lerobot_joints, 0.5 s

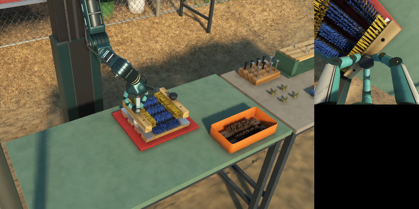R joints 7 14 85 41 -105 87, 454 24 126, 0 0 -100, 9 -100 0, 33, tips 0 -25 152, 21 12 152, -22 13 152. Torso joints 835. Base. Camera 1438 -613 1044, -63 48 -61, 58 81 4
{"j1.pos": 6.9, "j2.pos": 14.5, "j3.pos": 85.3, "j4.pos": 40.5, "j5.pos": -105.3, "j6.pos": 87.4, "grip.pos": 22, "thumb_x.pos": 0.0, "thumb_y.pos": -25.4, "thumb_z.pos": 151.8, "index_x.pos": 20.9, "index_y.pos": 12.1, "index_z.pos": 152.1, "middle_x.pos": -21.7, "middle_y.pos": 12.5, "middle_z.pos": 152.2, "t1.pos": 834.6, "forward.pos": 0.0, "left.pos": 0.0, "turn_left.pos": 0.0}

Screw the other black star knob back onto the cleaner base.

{"j1.pos": 2.1, "j2.pos": 2.8, "j3.pos": 100.8, "j4.pos": 21.9, "j5.pos": -70.2, "j6.pos": 145.5, "grip.pos": 12, "thumb_x.pos": 0.0, "thumb_y.pos": -19.4, "thumb_z.pos": 149.7, "index_x.pos": 12.3, "index_y.pos": 7.5, "index_z.pos": 148.5, "middle_x.pos": -12.7, "middle_y.pos": 7.6, "middle_z.pos": 148.7, "t1.pos": 834.5, "forward.pos": 0.0, "left.pos": 0.0, "turn_left.pos": 0.0}
